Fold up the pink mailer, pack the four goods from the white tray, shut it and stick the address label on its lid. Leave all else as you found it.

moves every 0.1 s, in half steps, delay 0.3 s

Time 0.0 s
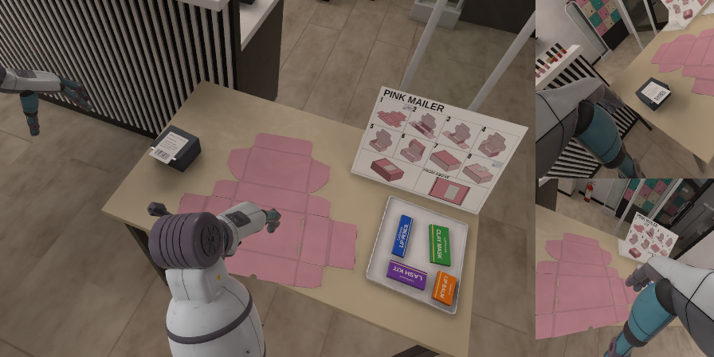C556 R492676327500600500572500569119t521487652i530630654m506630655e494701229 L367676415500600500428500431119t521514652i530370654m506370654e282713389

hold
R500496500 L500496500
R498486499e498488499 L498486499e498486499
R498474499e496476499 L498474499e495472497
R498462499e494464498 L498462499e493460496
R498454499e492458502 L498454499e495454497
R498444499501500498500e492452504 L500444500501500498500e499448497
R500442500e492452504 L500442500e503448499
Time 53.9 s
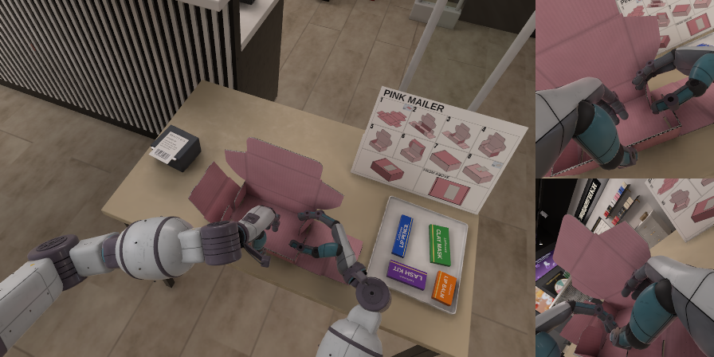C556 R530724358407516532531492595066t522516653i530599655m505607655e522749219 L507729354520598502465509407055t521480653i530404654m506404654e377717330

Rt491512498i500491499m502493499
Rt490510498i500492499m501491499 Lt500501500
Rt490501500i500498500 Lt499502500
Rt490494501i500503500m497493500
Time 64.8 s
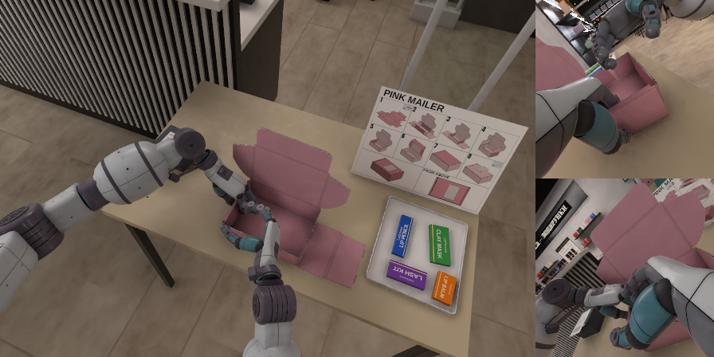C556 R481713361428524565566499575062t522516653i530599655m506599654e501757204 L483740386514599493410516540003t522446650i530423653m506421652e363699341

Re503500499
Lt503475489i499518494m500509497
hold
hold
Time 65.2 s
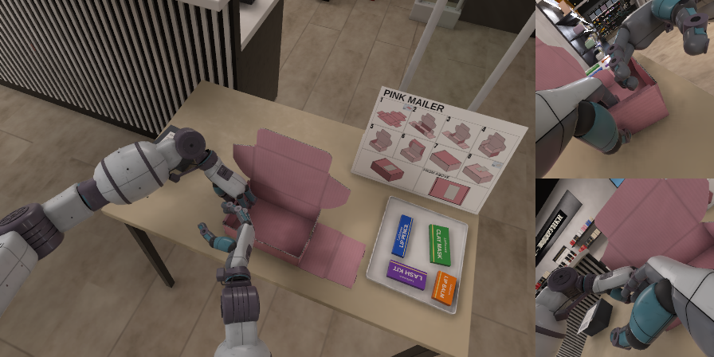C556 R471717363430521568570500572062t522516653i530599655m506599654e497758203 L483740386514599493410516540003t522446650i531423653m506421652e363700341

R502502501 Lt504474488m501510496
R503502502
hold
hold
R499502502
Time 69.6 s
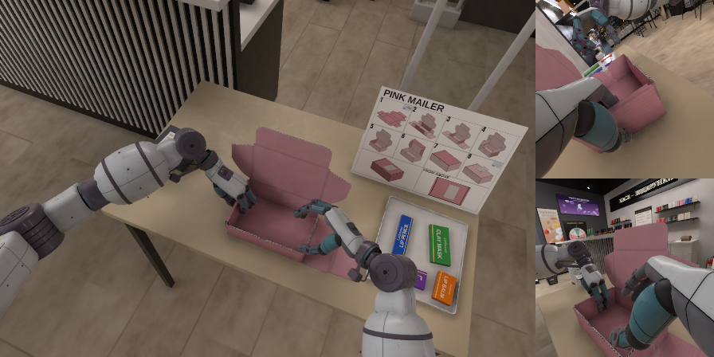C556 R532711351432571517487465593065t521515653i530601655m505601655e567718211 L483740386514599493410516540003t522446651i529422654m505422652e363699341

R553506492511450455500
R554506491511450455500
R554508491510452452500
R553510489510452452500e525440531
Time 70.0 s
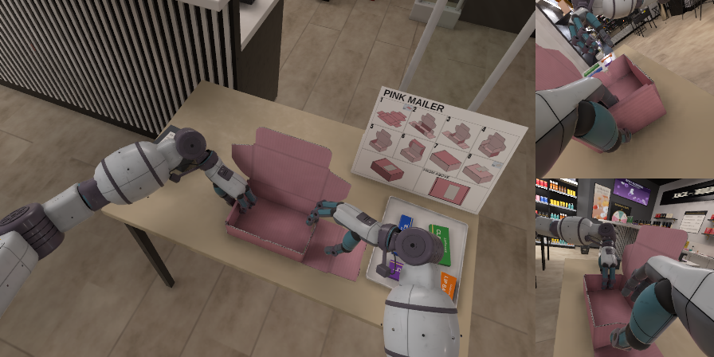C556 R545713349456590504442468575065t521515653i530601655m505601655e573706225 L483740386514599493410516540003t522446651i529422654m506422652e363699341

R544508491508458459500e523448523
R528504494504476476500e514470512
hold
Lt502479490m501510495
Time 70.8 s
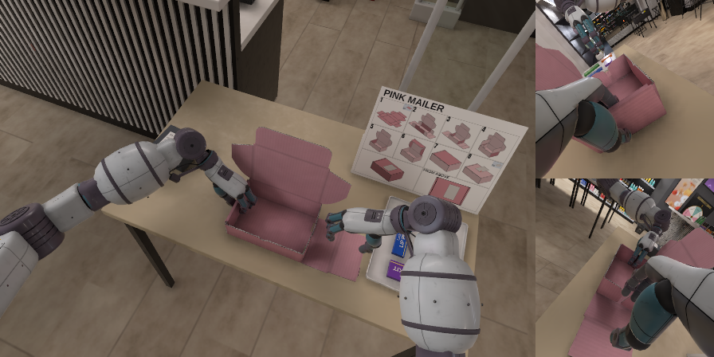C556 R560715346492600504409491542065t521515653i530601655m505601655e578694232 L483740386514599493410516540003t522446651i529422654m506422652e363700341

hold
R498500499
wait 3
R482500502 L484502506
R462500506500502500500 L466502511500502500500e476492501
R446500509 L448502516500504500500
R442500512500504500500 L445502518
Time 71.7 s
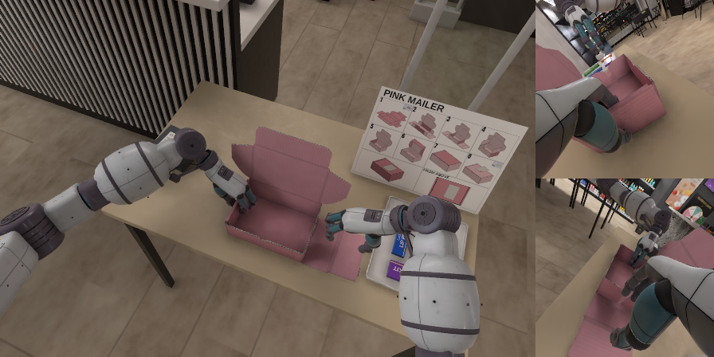C556 R560715346492600504410491542065t521515653i530601655m505601655e578694232 L483740386514599493410516540003t522446651i529422654m506422652e363700341

R446502509 L447502518500502500500t502479491m500510495
R455502506 L457502514500502500500
R473500504500502500500 L476502508
hold
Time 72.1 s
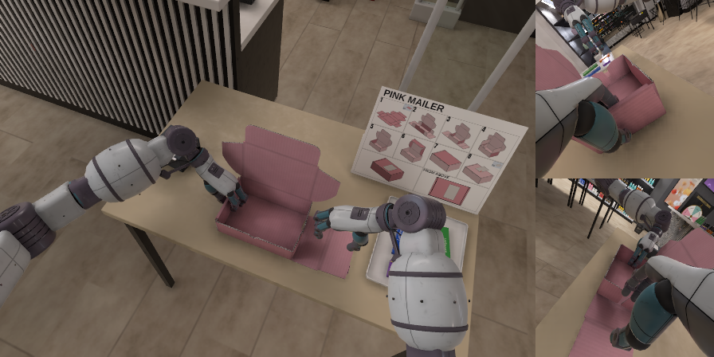C556 R550714348492600504410491543065t521515653i530601655m505601655e577696233 L475740389514599493411516542003t522446651i529422654m506422652e357698341

hold
hold
hold
Rt500499500i499502500m501499499
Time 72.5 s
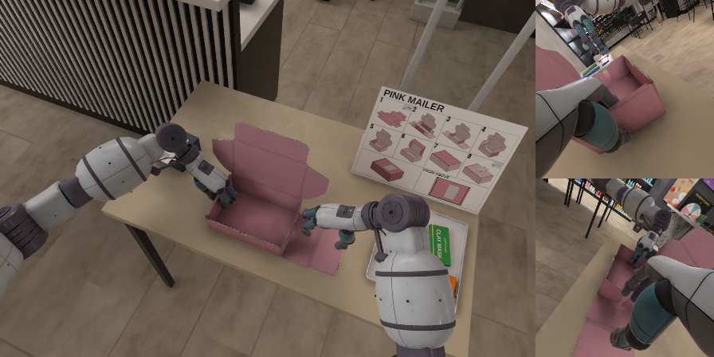C556 R544714349493600504411492545065t521515653i530601655m505601655e576698234 L469740390514599492411516543003t522446651i529422654m506423652e354698340

Rt500493501i498509501m501487494
Rt500483501i495516501m501467477
Rt500478500i493524499m502459455 Lt501480491i501517494
Rt500479498i494516498m502470452
Ri496511497m502487468
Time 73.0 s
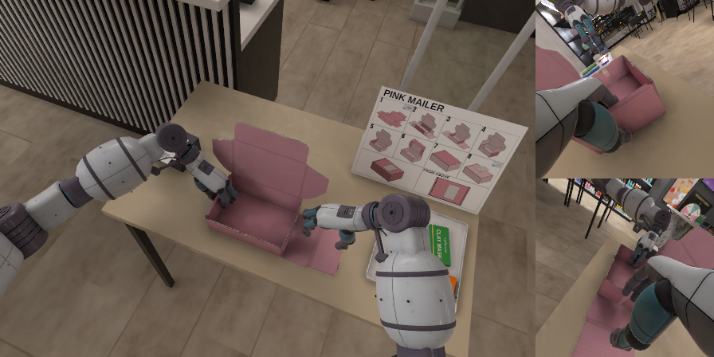C556 R544714349492600504411491544068t521511654i529607655m506592651e576698234 L469740390514599492411516543003t522446651i529422654m506423652e354698340

hold
Rm500499493
Rm500500495
Rt500506501i500493502m500500496 Lt501483493i499514495m500509496
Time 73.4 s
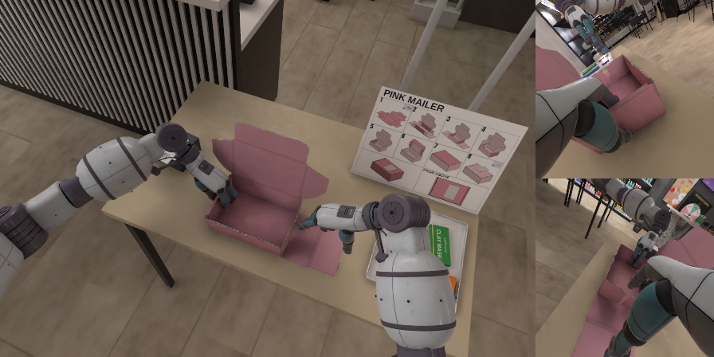C556 R544714349492600504411491544082t521488652i522627654m508555601e576698234 L469740390514599492411516543003t522446651i530422654m506423651e354698340

R507506500500498500500t500509501i500489502 Lt500493497i500506498m500504498
R516510501t500511501i500487502 Lt500501500i501500500m500499500
R523514501500496500500t500511500i500488500 L500500500i500499500
R525514502t500511500i500489500 Li500499500m500499500
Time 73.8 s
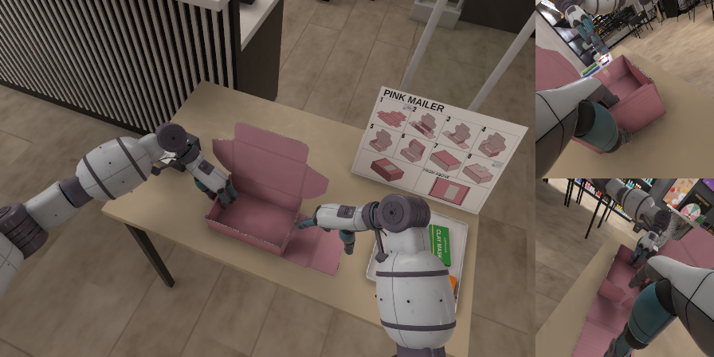C556 R544714349492600504411491544083t521488652i521628653m508554594e576698234 L469740390514599492411516542003t522446651i530422654m506423651e354698340

R523516501500496500500t500511500i500489499 L502496501t500501500
R521514502t500510499i500490493 L502492501t500502500i500498500m500498500
R521514502500498500500t500510495i501490488 L502484501t500509500i500494500m500493500
R522514503500496500500t501511487i502491484 L500476500t500520501i500488501m500488502
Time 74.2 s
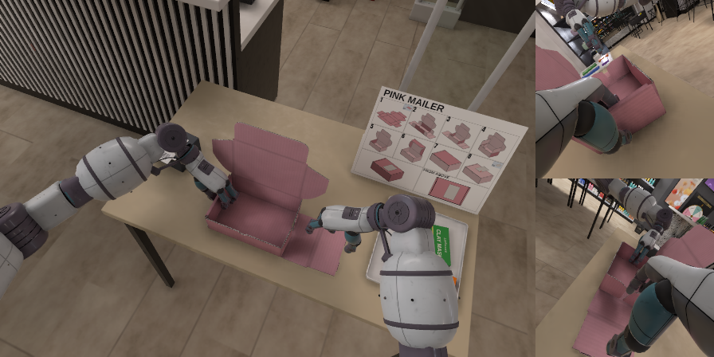C556 R548717349492600504410491542059t522502653i522611655m508554593e576698234 L469740390514599493411516543007t522448652i530420654m506421652e354698340

R522516500t502511482i501496492 L500460500t500522501i500487500m500486502
R521518502500496500500t502506488i501498495 L501446498t499520501i499488500m500486502
R518520502t501504494i501497496 L511422491498494499500t499514501i499490500m500488501e489470512
R516520501500496500500t500501497i501498496 L523404479498482499500i500494500m500493500
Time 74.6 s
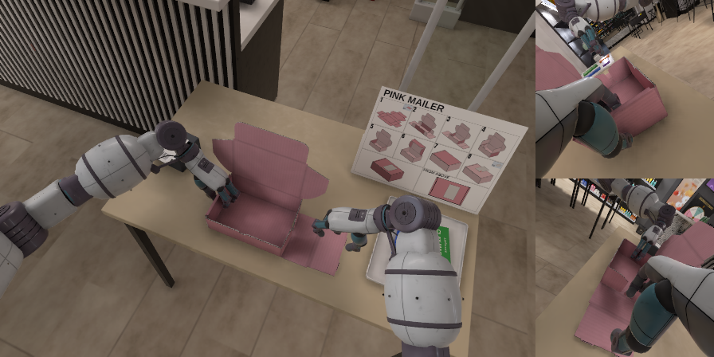C556 R553720349492600504409491540038t522517648i523596642m508554593e576698235 L469738391514599493411516543023t522457652i530414654m506414652e354697341

R514522500t501500498i500500498 L534418477497464501500i500498500m500498500
R512524501i500501500 L539454478494448506500i500501500m500501500
R509526501t500499500 L542482480493438507500i500502500m500502500
R506526502t499500500 L547490481494434508500i500503500m500503500
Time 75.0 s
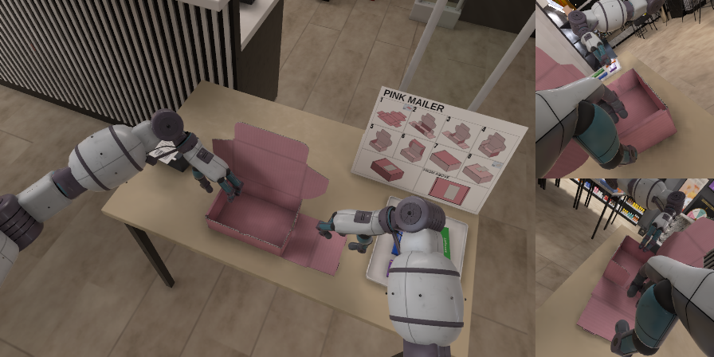C556 R557724350491600503408491538028t524524635i525592635m508554593e575698235 L471723389515599493409516538059t521478653i530400654m506398654e352692343

R504526501 L549494480496434509500i500503500
R503524499 L549494477496434509500m500503500
R503526499 L545498479494434508500m500503500
R500528500 L543504483494434508500
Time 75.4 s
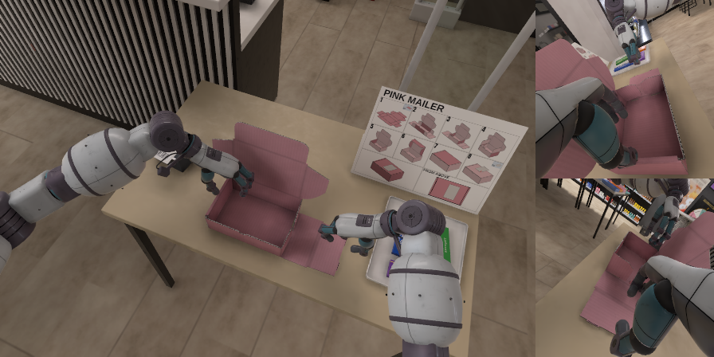C556 R559729350491600503408491538030t524524634i524593635m508554593e574699235 L480716385512599494401511498059t521480654i530401654m506400654e349690343

R500528500 L540526483496444509500
R500526500 L537552484497456508500
R500526500e499502497 L524590489499474504500e524538485
R499526502 L511616495e504544476
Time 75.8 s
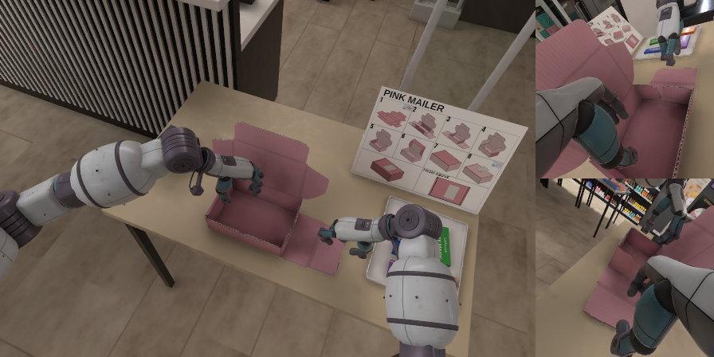C556 R559734350491600503408491538029t524524634i524593635m508554593e573701235 L489716381507600494411504454056t521480654i530403654m506403654e354690344

R499516502 L499596502
L497548501
R500500500
hold
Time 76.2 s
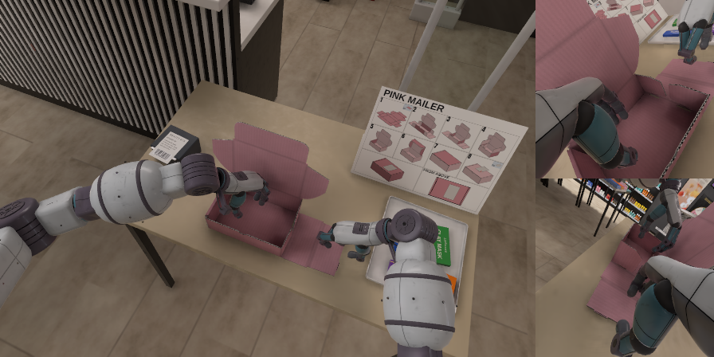C556 R559739350491600503408491538029t524524634i524593635m508554593e573702234 L494731379505600494423500436056t521480654i530403654m506404654e360697342

hold
hold
hold
hold
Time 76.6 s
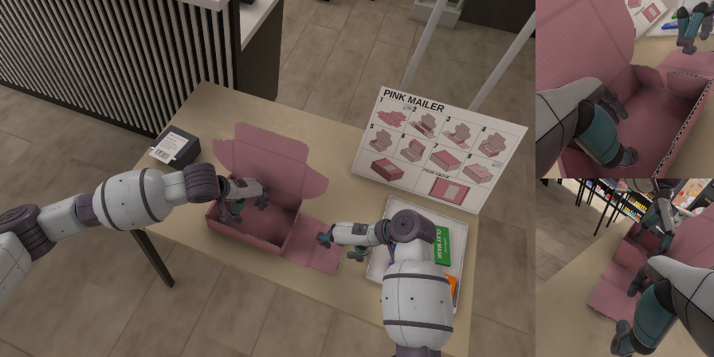C556 R559740350491600503408491538029t524524634i524593635m508554593e573702234 L494736379505600494423500437056t521480654i530403654m506404654e359699340

L498500499
hold
hold
hold
R499500502 L500518500500498500500
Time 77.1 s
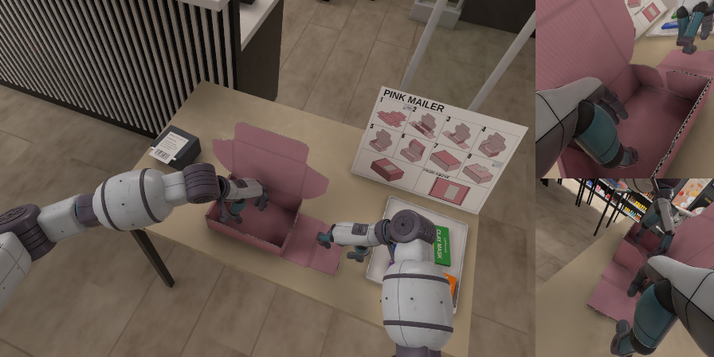C556 R559740350491600503408491538029t524524634i524593635m508554593e573702234 L493736379505600494423500437056t521480654i530403654m506404654e359699340

R501502503498498499500 L500536500
R501518503 L500540500
R499534502 L501528503
R496542499 L500520500
R493534503 L498522499m500498501
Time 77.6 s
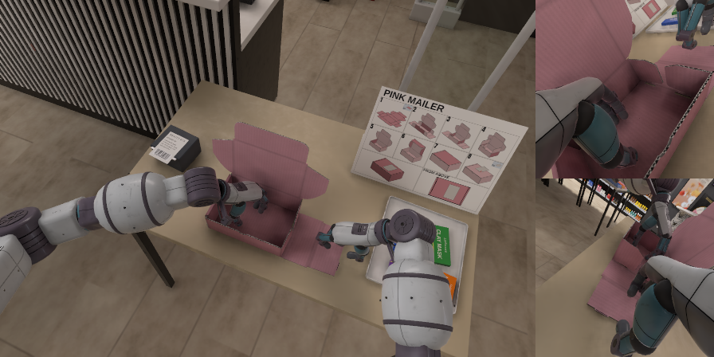C556 R559741350492600503408491537029t524524634i524593635m508554593e572702235 L493741378505600494423500436056t521480654i530403654m506404654e359701339

R483520511 L498524499
R473508516
R478508512 Lt501501500m500498502
R491504506 Lm500498502
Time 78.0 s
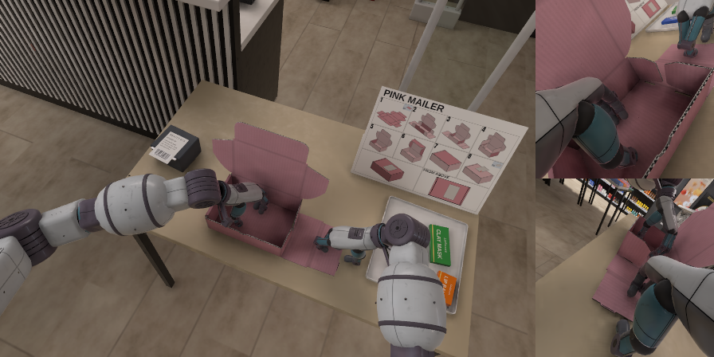C556 R558747350492600503407491537029t524524633i524593635m508554593e571704235 L494742379505600495423501436055t521480653i530403654m506405653e359702339

R495492504
R495478504 Lm500497502
R494468506502500501500 Lm500496502
R490466508 Lt502500500
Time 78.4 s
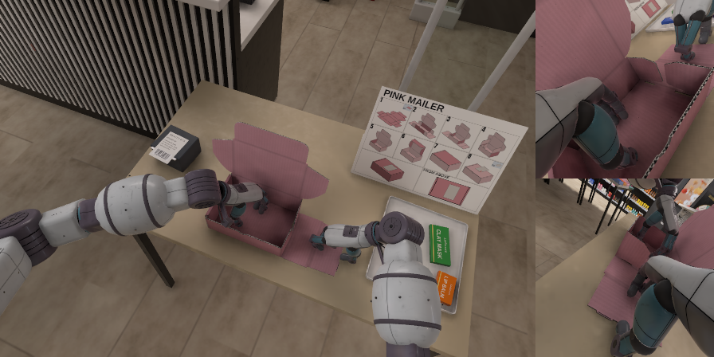C556 R555747351492600502407492537030t524523634i524593635m508554593e570705236 L494742379505600495423501436055t521481653i530403654m506405654e359702339

R486466510 Lm500495503
R483466511t501503498 Lt502500500
R479466513 Lm500495503
R479470513t500504498 Lm500494503
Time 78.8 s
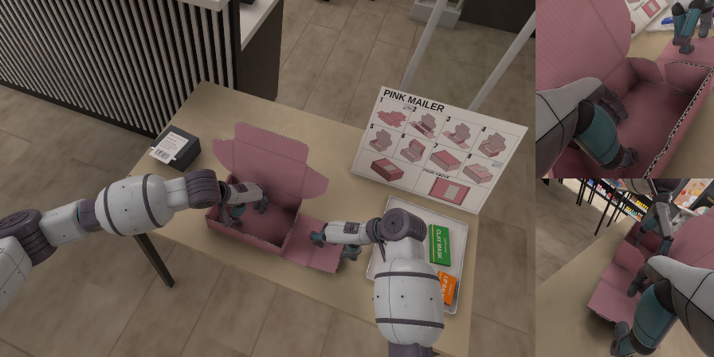C556 R554741352492600503408492537032t524521635i524593635m508554593e571704236 L494742379505600495423501436056t521481653i530403654m506405654e359702339

R475474512 Lt502499500
R472480513 Lm500493503
R466486516t500503499
R463496519t500502499 Lm500493503
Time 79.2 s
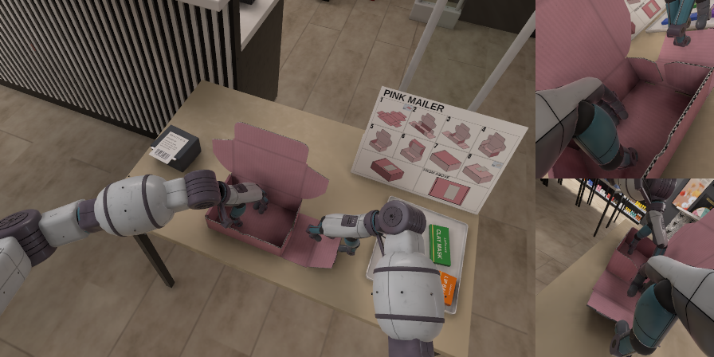C556 R551734353492600503408492537030t525523634i524593635m508554593e571702238 L494742379506600496423502436055t521480653i530403654m506405654e359702339

R462510518
R465526517 Lm500492502
R471534514
R479540513t501497504 Lm500493503
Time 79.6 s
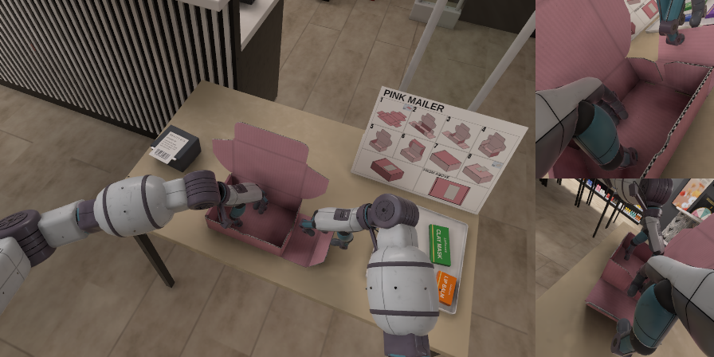C556 R544730356493600503407492537027t524526631i524593635m508554593e570702241 L493742379506600496423502436055t521480653i530403654m506405654e359702339

R489540509t502495506e494510498 Lt502501501
Rt502492507 Lt502502501
Rt502488508
Rt502485509
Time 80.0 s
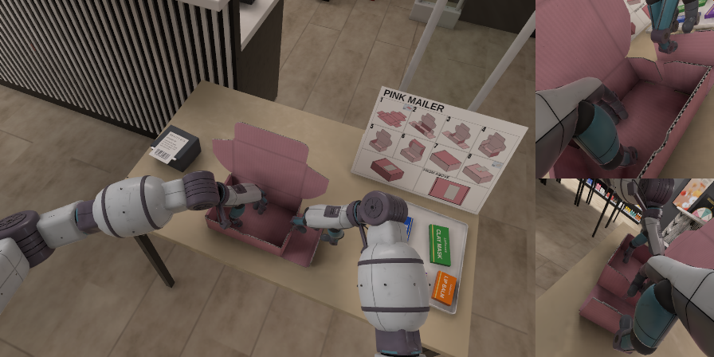C556 R540730357494600504407493537020t523533628i524593635m508554593e568703243 L493742378506600496423502436055t522478653i530403654m506403655e359702338

Rt502482510 Lt501503500
Rt501493506i500496500 Lm499494502
R508540503t501496504i501495500 Lt501504500
R511540502t501497504i501495500 Lm499495502
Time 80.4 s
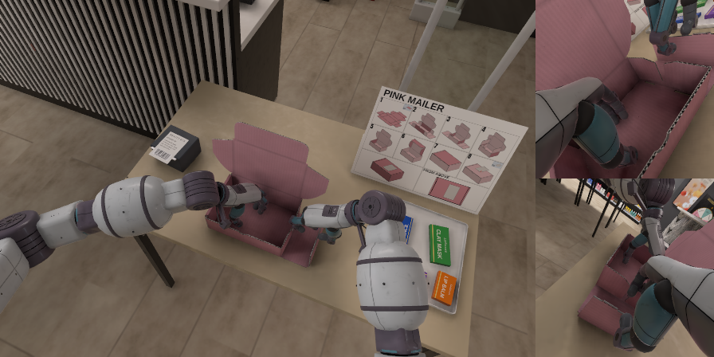C556 R539730358494600504407493537021t523532629i524593635m508554593e569702243 L493741378506600496423502436055t522478653i530403654m506403655e359702338

Rt501496506i501495500 Lm500495502
Ri500495500 Lt501503501
R505530503t500494507i500495500 Lm500494502
Rt500494507i500495500
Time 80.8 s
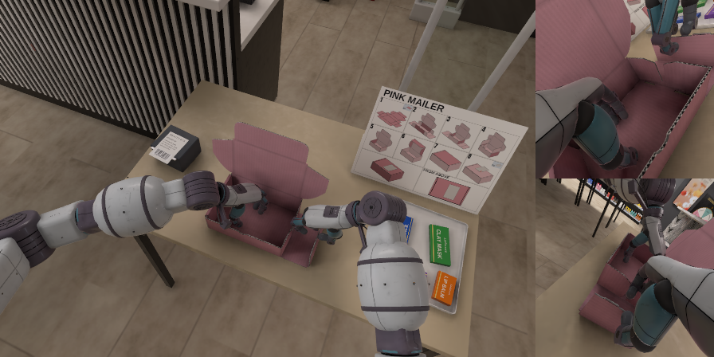C556 R540731357493600504407492537012t524538626i525587635m508554593e569703242 L493742378506600496423502436056t522480653i530403654m505404655e359702338

Rt500494508i500495500
R506528502t500494508i500495500 Lt501504500
Rt500494508i500495500
Rt500494508i500495500
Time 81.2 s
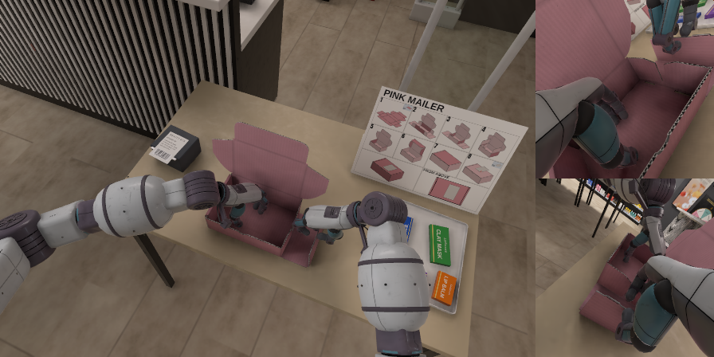C556 R540731357493600504407492537006t524542625i526581635m508554593e569703242 L493741378506600496423502436055t522480654i530403654m506404655e359702339

R505526503t500494508i500495500 Lt500504500
R506526502t500494508i500495500
Rt500494509i501495500
R506524502t500494509i501495500
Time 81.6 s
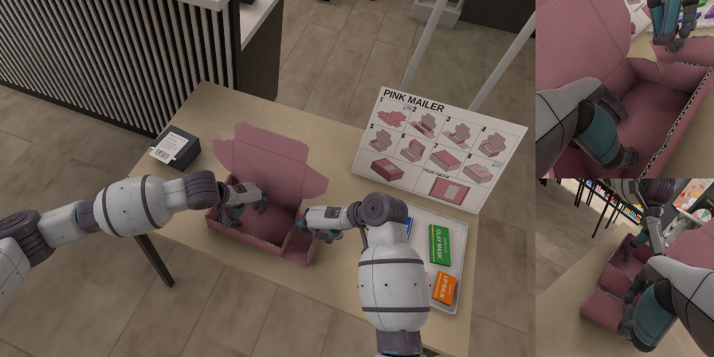C556 R541732357493600504407492537000t524547625i526575636m508554593e569703242 L493741379506600496423502436056t522480653i530403654m506404654e359702339

Rt500495503i501495500 Lm500493502
Rt500501500i500499500
R501504503t501507497i501496497m500500499 Lt500502500
Rt502515494i502490493m500500496 Lm500491502
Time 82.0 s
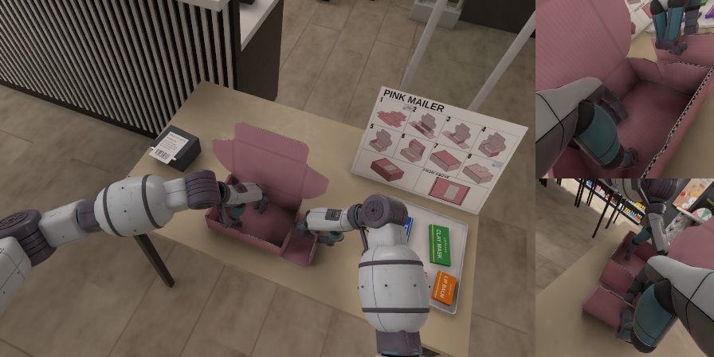C556 R541734357492600503407491537000t524541633i528569636m509554592e569704241 L494742379506600496423502436057t522482653i530403654m506405654e359702339

R503504502t503521489i503484489 Lt500501500
Rt503521489i503486491m500500496 Lt500501501m500491503
Rt503521489i503485491m500500496
Rm500500496 Lm500491503
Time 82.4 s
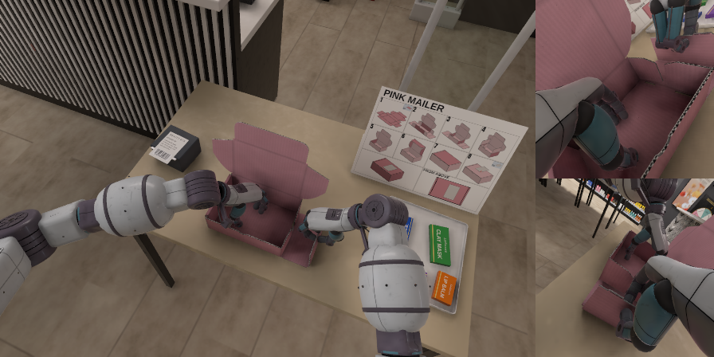C556 R542734357492600503408492537000t525544633i529564633m509554589e569703241 L494742379506600496423501436057t522481653i530403654m506405654e359702339

R501504503t503521488m500500496
Rm500500496 Lt500501500m500490503
Rm500500496
Lt499501500
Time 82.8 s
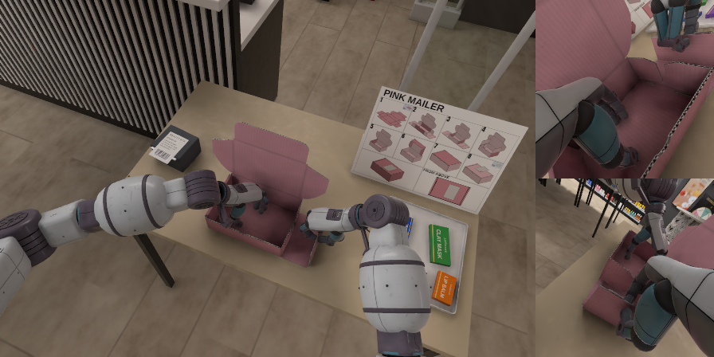C556 R542734357492600503408492537000t524544633i528564633m509554585e569703241 L494741379505600495423501436056t522481654i530403654m506405654e359702339

Rm500501497
hold
R497502505
R493488507 Lm500489503
R487470513
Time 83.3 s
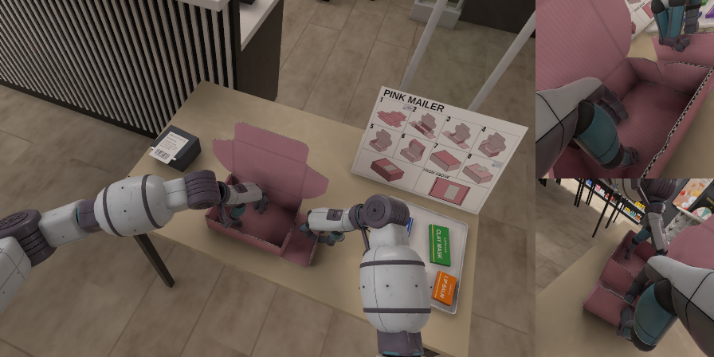C556 R542734357492600503408492537000t524544633i528564633m509555580e569703241 L494741379506600496423501436056t522481654i530403654m506405654e359702339

R477452516
R467444517
R458444520 Lt499501500
R450450524
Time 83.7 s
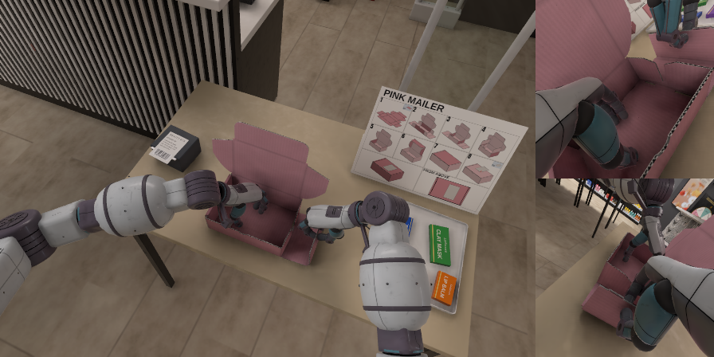C556 R540728358493600503408492538000t524544633i528564634m509555579e569702243 L494741379505600496424501435056t521480654i530403654m506404654e359702339

R442462529
R436474532 Lm500489503
R433486532i504483488
R438498531
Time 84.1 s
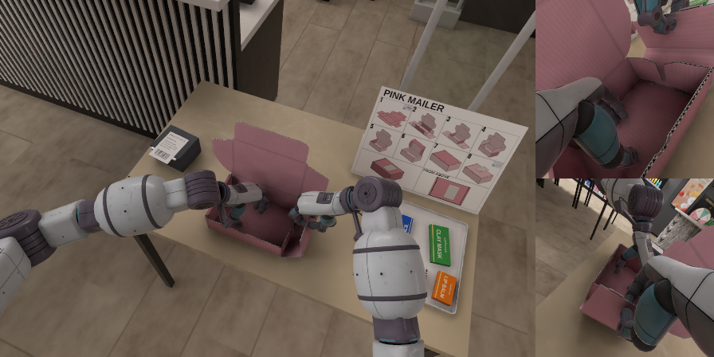C556 R531717361493600503408493538000t524544633i528565634m509555579e568699249 L494741379506600496424502435056t521480653i530403654m506404654e359702339

R460506521 Lt499501499
R486510510
R521510497 Lm501489503
R545512487
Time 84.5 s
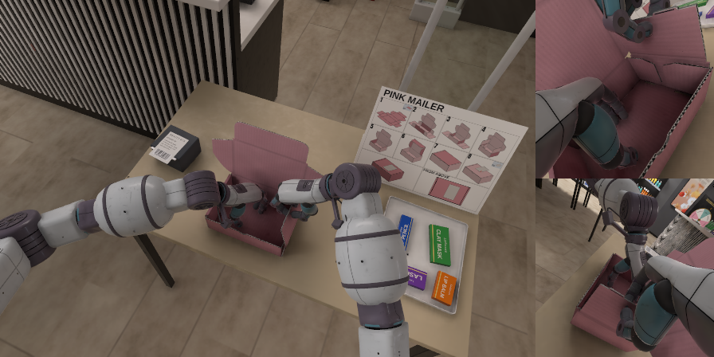C556 R520714366493600503408493538000t524544633i528565634m509555579e564699255 L493741379506600496424502435056t521480653i530403654m506404654e359702339

R568518478e527496463
R574524472 Lt499501501
R553522482 Lm500489503
hold
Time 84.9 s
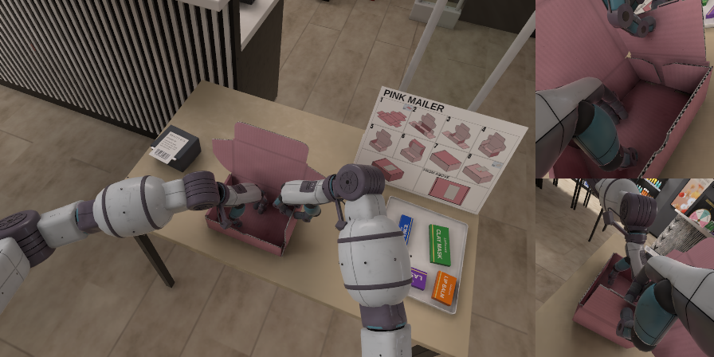C556 R527714363493600503408492538000t524545632i528564633m509555579e566698252 L493742379506600496424503435056t521480652i530403654m506403654e359702338

hold
R501504503
hold
Rt502516492i503488493
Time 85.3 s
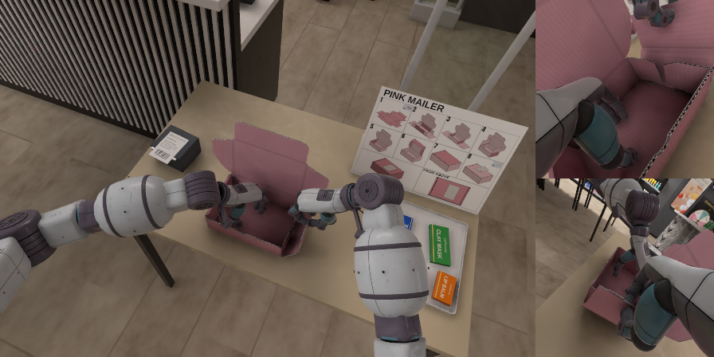C556 R533717361492600503408492537000t524545633i528564633m509555579e569698248 L493741379506600496424502435057t521481653i530403654m506403654e359702339

Rt502511499i500494504m500498507
Rt499490516i496521520m499501534 Lt500500501
Rt495463521i497548522m497529564 Lt501500500m500490503
Rt497447515i499556512m496571564
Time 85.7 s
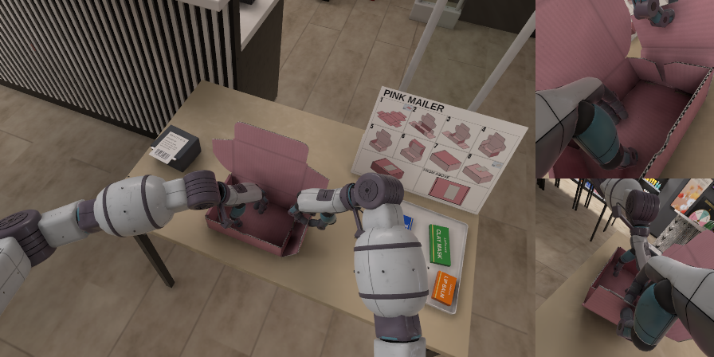C556 R534717361492600503408492537000t524545633i528564634m509555579e569698248 L493741379506600496424502436057t521481653i530403654m506403654e359702339

Rt497454503i504538501m498564538 Lt500501500
Rt501476498i505518498m500539510
Rt501490498i504507499m501517500 L502524501496500502500m499490503
Rt501495499i502506499m500512500
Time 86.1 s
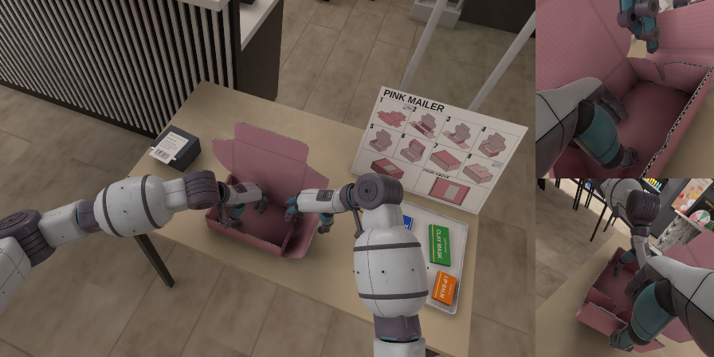C556 R533717361492600503407492537083t521504655i525615656m505599652e569698248 L493741379506600496423502436056t521480653i530403654m506403655e359702339

Rt500501500i501501500m500502500
R524484497499502502500t500507501i500497500m500491500 L499524502t501500500
R556454484501504503500t500511501i500493501m500488500
R591444472502508504500t500512500i500491500m500489500
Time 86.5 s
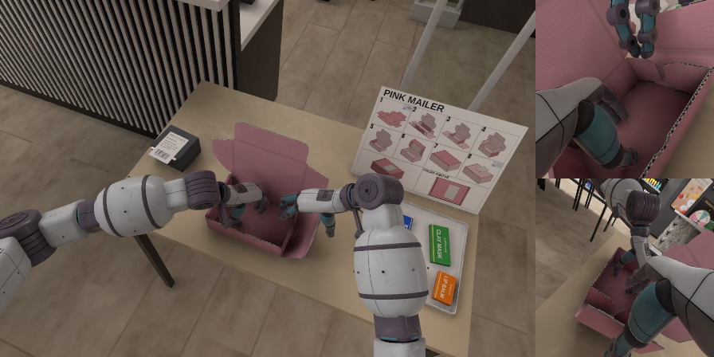C556 R533717361492600503407491537119t521487652i530628654m506628655e569698248 L494741379506600496424502436057t521481653i530403654m506404655e359702339

R611460463501512506500t500511500i500490500m500490500
R623490459502512508500t500511500i500490500m500490500
R622516461503512509500t500510500i500490500m500489500 Lt501499499
R601558467506508513500t500511500i500490500m500489500
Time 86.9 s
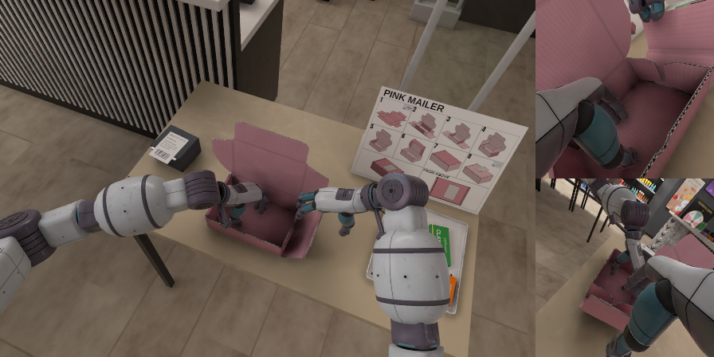C556 R549707355490599505410489542093t522502653i530617655m506613655e574694242 L494741379506600496423502436056t521481653i530403654m506404655e359702339

R572596478509504516500t500511500i500489500m500490500e499532454
R539596488506500513500i500489500m500495500 Lm500490502
R517554497t500502500i500496500m500497500 Lt500501500
R503512502500500500500t500502500i500496500 Lt500501501
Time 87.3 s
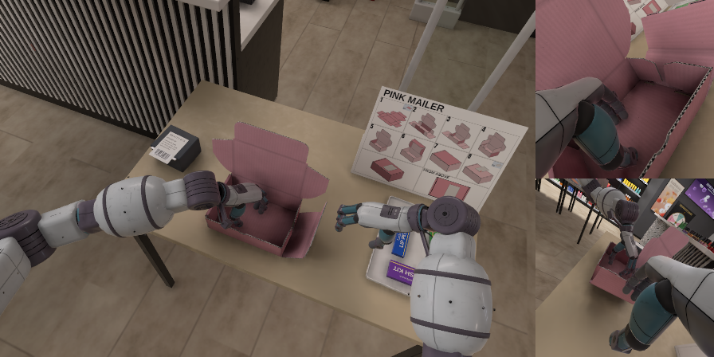C556 R567713348482598509413480546070t522513653i530605655m506601655e578694234 L494742379506600497423502436055t522480653i530403654m506404655e359702339

R499502504m500498500 Lm500490503
Rt500508499i500493499m500496499
Rt500501500i500499500m500499500 Lt499501501
Rm500501500 Lt499502501
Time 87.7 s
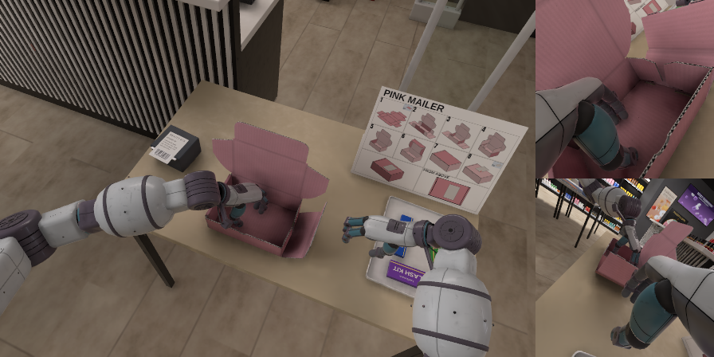C556 R571722347478597511414476546058t522519653i530597655m506596655e577699230 L494742379506600496424502436055t522479653i530403654m506403654e359702339

R504504505
R503506507
R503506507 Lt499503500
hold
